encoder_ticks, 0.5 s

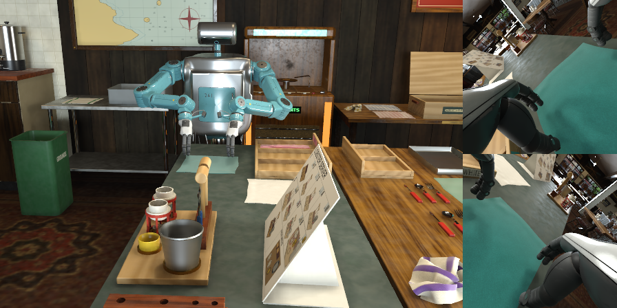R joints 74 26 -79 91 37 -73 64, 579 -91 56, -1 0 -100, 100 6 -1, 66, tips 15 7 125, 21 88 125, 4 88 125. L joints 60 24 -60 91 28 -79 52, 581 106 56, 0 0 -100, -100 5 0, 64, tips 15 -8 125, 22 -87 126, 4 -87 126. Torso joints 324. Base. Camera 2456 212 601, -96 -5 -28, -6 100 1
2888,2343,1148,3078,2473,1219,2777,66,15,7,125,21,88,125,4,88,125,2736,2317,1369,3088,2367,1145,2638,64,15,-8,125,22,-87,126,4,-87,126,324,0,0,2048

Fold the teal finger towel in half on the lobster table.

2862,2326,1118,3027,2444,1275,2789,67,15,7,125,21,88,125,4,88,125,2702,2309,1356,3043,2332,1207,2640,67,15,-6,125,22,-88,126,4,-88,126,324,0,0,2048
